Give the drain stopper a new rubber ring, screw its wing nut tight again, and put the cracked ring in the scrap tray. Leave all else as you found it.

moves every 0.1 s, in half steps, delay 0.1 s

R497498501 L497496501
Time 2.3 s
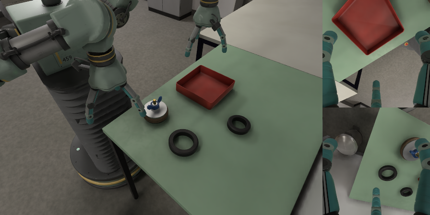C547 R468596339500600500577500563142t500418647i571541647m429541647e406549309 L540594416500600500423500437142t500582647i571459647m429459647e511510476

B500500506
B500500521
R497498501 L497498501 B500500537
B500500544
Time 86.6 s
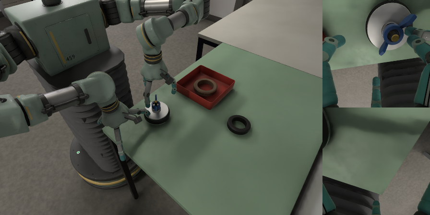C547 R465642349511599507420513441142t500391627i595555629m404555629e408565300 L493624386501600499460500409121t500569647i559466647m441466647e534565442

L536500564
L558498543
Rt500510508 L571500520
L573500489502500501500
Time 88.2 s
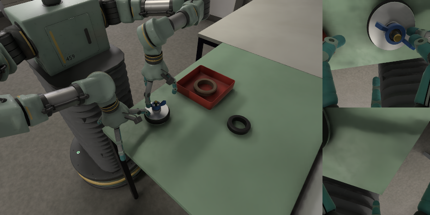C547 R465642349511599506420513441142t500391627i595555629m404555629e408565300 L493625386501600500460500408123t500572646i559465647m441466647e534566443

L543500562t500498501
L563498539t500497501
L574498513t500495502
L571498481t500494502
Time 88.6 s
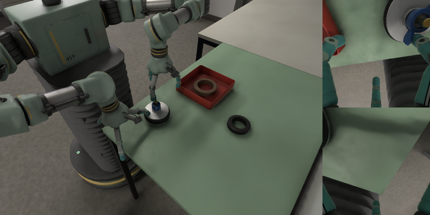C547 R465642349511599506420513441142t500391627i595555629m404555629e408565300 L501625394500600500459500409123t500572646i559465647m441466647e536566454

L558498456t500495501
L533498435t500496500
L507498425
L476500430t500501500
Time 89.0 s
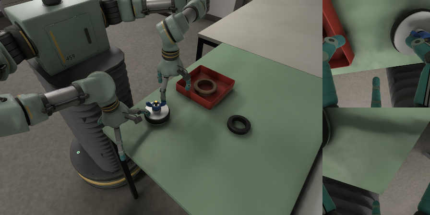C547 R465642349511599506420513441142t500391627i595555629m404555629e408565300 L508625386500600500459500409118t500565647i559465647m441466647e535565450

L449500442t500503500
Rt500512509 L431500467t500504500
L422498494t500505499
L429498526t500505499
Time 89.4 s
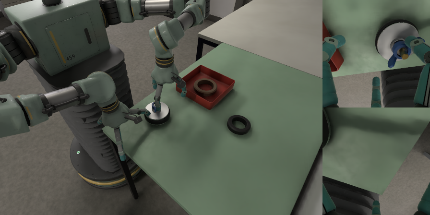C547 R465642349511599507420513441142t500390627i595555629m404555629e408565300 L498625380501600500460500408120t500567647i559465647m441466647e534565440

L443498549t500505499
Rt500513509 L467500563t500504499
L490500566
L501500551t500500499
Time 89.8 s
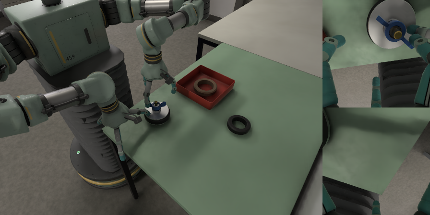C547 R465642349511599506420513441142t500390627i595555629m404555629e408565300 L493625388501600500460500408124t500573646i559465647m441466647e534566443

L505500531t500498500
Lt500496501
Rt500513509
Lt500495501
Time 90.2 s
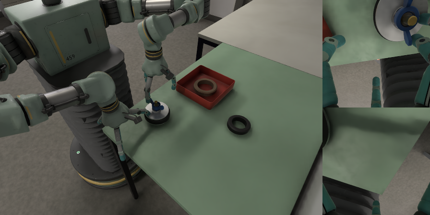C547 R465642349511599506420513441142t500390627i595555629m404555629e408565300 L494625391501600500460500409123t500572646i559465647m441466647e535566447

Rt500514509 Lt500495501
hold
Lt500496501
hold
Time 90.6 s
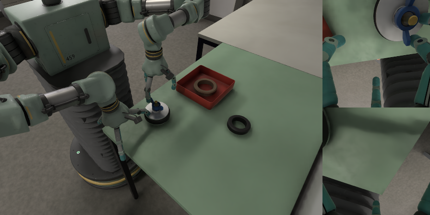C547 R465642349511599506420513441142t500391627i595555629m404555629e408565300 L494625391501600500460500409122t500569646i559465647m441466647e535566447

Lt500497501
hold
L506498506
L517498518
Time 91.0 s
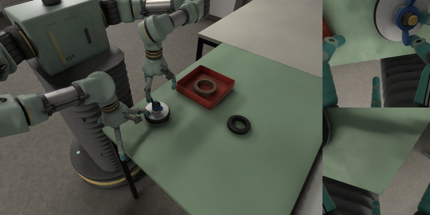C547 R465642349511599506420513441142t500391627i595555629m404555629e408565300 L494625391501600500460500409121t500568647i559465647m441466647e535566447

L536498524
L555500524
L569500507
L574500486t500498500
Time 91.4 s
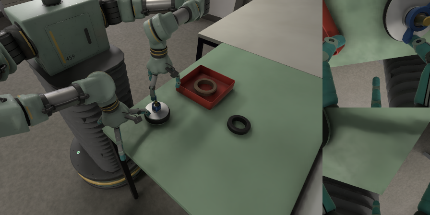C547 R465642349511599506420513441142t500391627i595555629m404555629e408565300 L500625394500600500459500409121t500569647i559465647m441466647e536566454

L563500461
L544500441
L516500430
L489498427t500501500
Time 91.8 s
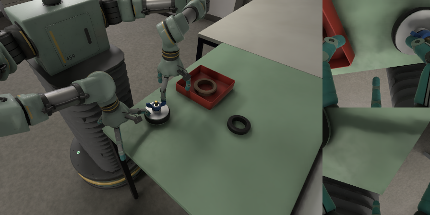C547 R465642349511599506420513441142t500391627i595555629m404555629e408565300 L508625387500600500459500409119t500566647i559465647m441466647e536565451

L463498438t500502500
L441498454t500503499
Rt500513510 L429498480t500504499
L425500506t500505499
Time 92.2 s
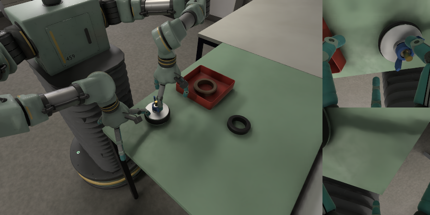C547 R465642349511599507420513441142t500391627i595555629m404555629e408565300 L500625379501600500460501408120t500566647i559465647m441466647e534565441

L435500534t500505499
Rt500514510 L451500556
L478498571
L504498575
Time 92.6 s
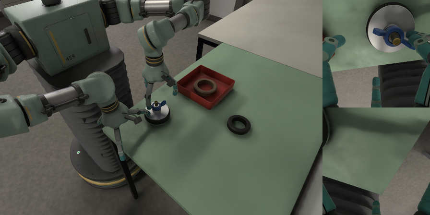C547 R465642349511599507420513441142t500390627i595555629m404555629e408565300 L493626387501600500460500408123t500572646i559465647m441466647e534566442

Rt500515510 L531498567
L553498550t500498501
L567498526t500497501
Rt500515510 L574500498t500495502
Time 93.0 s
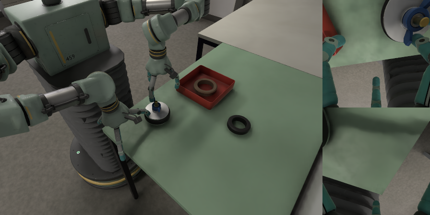C547 R465642349511599506420513441142t500390627i595555629m404555629e408565300 L499625394501600500459500409124t500573646i559465647m441466647e536566453

L566500471t500494501
L552500447t500495501
L526500433
Rt500515510 L501498425
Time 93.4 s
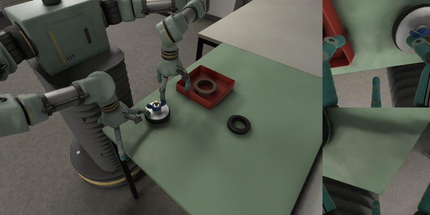C547 R465642349511599506420513441142t500391627i595555629m404555629e408565300 L508626388500600500459500409119t500566647i559465647m441466647e536566452

L471498432
L448498446t500502500
L432498470t500503499
L423498497t500505499
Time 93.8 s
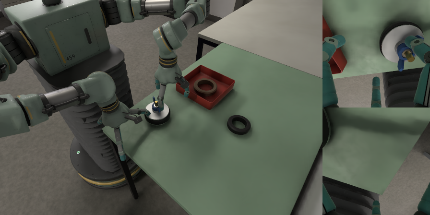C547 R465642349511599507420513441142t500391627i595555629m404555629e408565300 L503626379501600500460501409119t500565647i559465647m441466647e534565441

L434498517e497516482
L449500530t500505499e501516498
L470500528
hold
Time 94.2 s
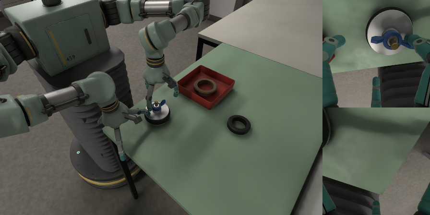C547 R465642349511599507420513441142t500391627i595555629m404555629e408565300 L494626382501600500460500408123t500571646i559465647m441466647e534567439

hold
hold
Lt500499500
Lt500498501
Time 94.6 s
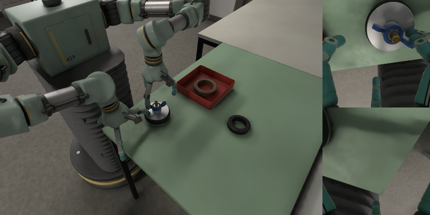C547 R465642349511599506420513441142t500391627i595555629m404555629e408565300 L494626383501600500460500408123t500572646i559465647m441466647e534567440

hold
L500490500t500497501
L501476496t500497500
L504464482t500497500
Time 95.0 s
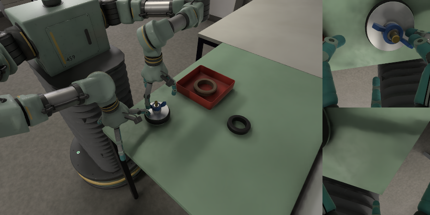C547 R465642349511599506420513441142t500391627i595555629m404555629e408565300 L494625383501600500460500408122t500570647i559465647m441466647e534567440

L504458461t500497500
L502468440
L502490427t500501500
L500524435t500501500
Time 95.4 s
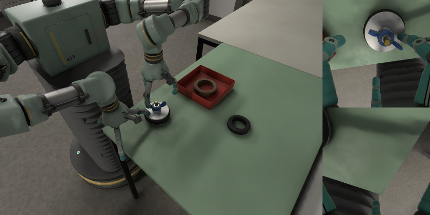C547 R465642349511599506420513441142t500391627i595555629m404555629e408565300 L494620376500600500460500409121t500568647i559465647m441466647e532563434

L499558458
Rt500515511 L498582479
L500592494
L501580498
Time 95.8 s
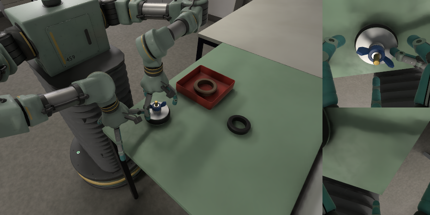C547 R465642349511599506420513441142t500390627i595555629m404555629e408565300 L494632370501600500460501408121t500569647i559465647m441466647e531569429

Rt500516511 L499564502
L499540502
L499522502
hold
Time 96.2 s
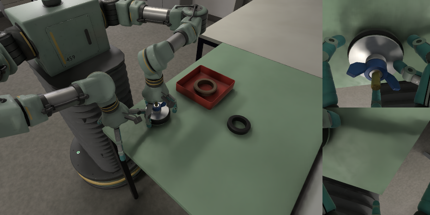C547 R465642349511599506420513441142t500390627i595555629m404555629e408565300 L494639370501600500460500409121t500569647i559465647m441466647e531575429

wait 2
Rt500517511 Lt500499500
R493518502493500517500 Lt500491500i493504500m507504500
R496514501494500511500 Lt500488500i491506500m509506500
R497506501498500506500 Li491506500m509506500
